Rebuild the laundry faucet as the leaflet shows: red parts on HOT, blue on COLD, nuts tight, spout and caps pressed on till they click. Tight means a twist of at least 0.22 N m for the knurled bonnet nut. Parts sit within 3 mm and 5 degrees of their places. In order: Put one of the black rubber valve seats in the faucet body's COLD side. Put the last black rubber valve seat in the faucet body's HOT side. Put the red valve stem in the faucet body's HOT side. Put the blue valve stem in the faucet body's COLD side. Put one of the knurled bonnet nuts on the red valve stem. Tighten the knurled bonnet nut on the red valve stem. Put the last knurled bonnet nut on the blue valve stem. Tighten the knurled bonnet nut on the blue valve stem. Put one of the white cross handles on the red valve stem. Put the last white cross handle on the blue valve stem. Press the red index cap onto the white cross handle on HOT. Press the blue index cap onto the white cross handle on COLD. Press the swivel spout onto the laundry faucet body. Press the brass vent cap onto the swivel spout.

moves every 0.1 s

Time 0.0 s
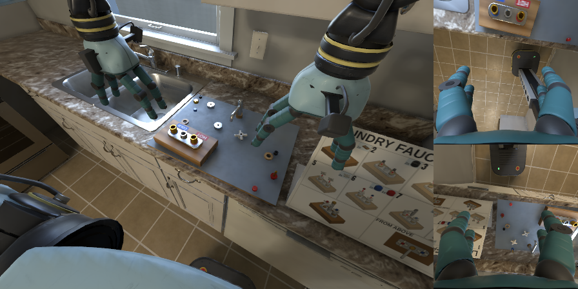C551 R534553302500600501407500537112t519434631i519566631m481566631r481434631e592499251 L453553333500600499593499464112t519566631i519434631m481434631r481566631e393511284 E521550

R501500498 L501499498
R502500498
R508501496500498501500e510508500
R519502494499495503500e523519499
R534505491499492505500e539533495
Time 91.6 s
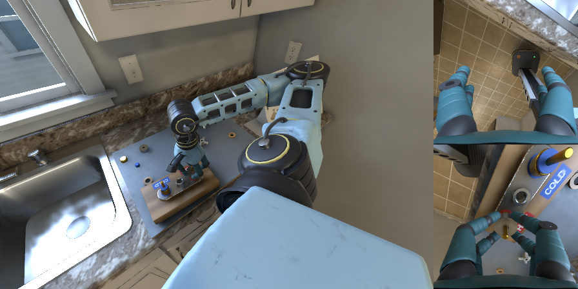C547 R479613334500600501410500543015t519485629i519515630m481515630r481485630e553546350 L397554197501600500545499589112t519566631i519434631m481434631r481566631e439512133 E437547

hold
hold
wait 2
R501500499t500505498i500490496m500490496r500510496
R501501499500504500500i500489496r500511496
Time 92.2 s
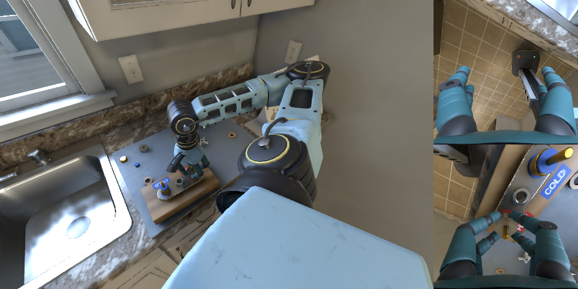C547 R479613333500600501410500543014t519485629i519515630m481515630r481485630e553546350 L397554197501600500545499589112t519566631i519434631m481434631r481566631e439512133 E437547

R501501499500522500500t500506498m500489496
R501501499500543500500
R501501499500560500500t500507498i500487495m500487495r500513495
R501501499500569500500t500508497i500485494m500485494r500515494
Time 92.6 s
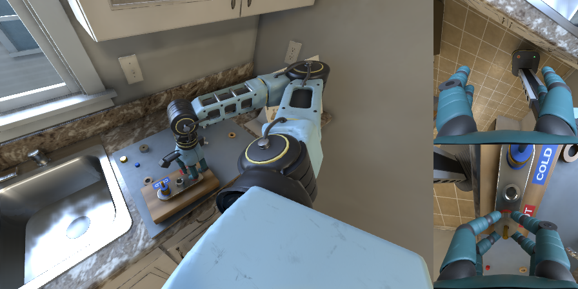C547 R479613333501600501430500572014t519485629i519515630m481515630r481485630e553546350 L397554197501600500545499589112t519566631i519434631m481434631r481566631e439512133 E437547

R501501499500572500500t499510496i500482492m500483492r500517492
R501501499500573500500
R501501499500574500500
R501501499500574500500
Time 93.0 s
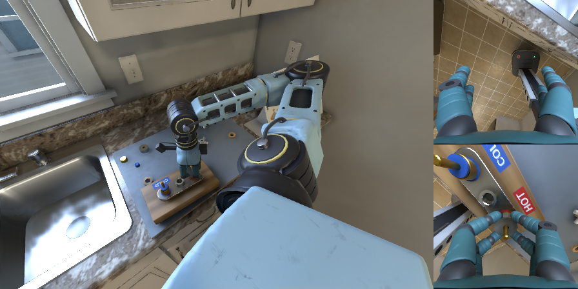C547 R480613333501600500501500600013t519486629i519515629m481515629r481486629e553545350 L397554197501600500545499589112t519566631i519434631m481434631r481566631e439512133 E437547

R501501499500574500500
R501501499500574500500
R501501499500574500500
R501501500500574500500
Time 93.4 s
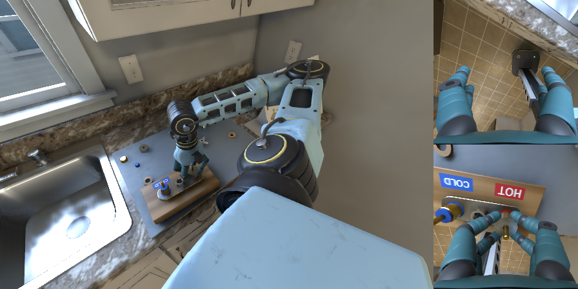C547 R480613332501600499572500570013t519486629i519515629m481515629r481486629e553545350 L397554197501600500545499589112t519566631i519434631m481434631r481566631e439512133 E437547

R501501499500574500500
R501501499500574500500
R501501499500574500500
R501501499500574500500
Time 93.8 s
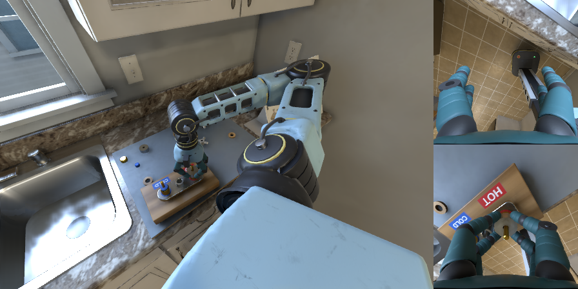C547 R479614331500600499599500487013t519486629i519515629m481515629r481485629e553545350 L397554197501600500545499589112t519566631i519434631m481434631r481566631e439512133 E437547

R501501499500574500500
R501501499500574499500e500503501
R501501499500573499500
R501501499500573500500
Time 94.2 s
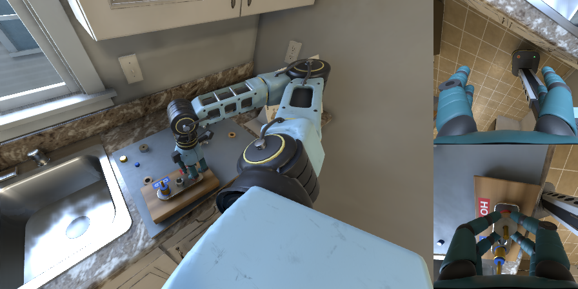C547 R479613331500600499561500421013t519485629i519515629m481515629r481485629e553545350 L397553197501600500545499589112t519566631i519434631m481434631r481566631e439512133 E437547

R501501499500574500500
R501501499500574500500
R501501499499574500500
R501501499499574500500
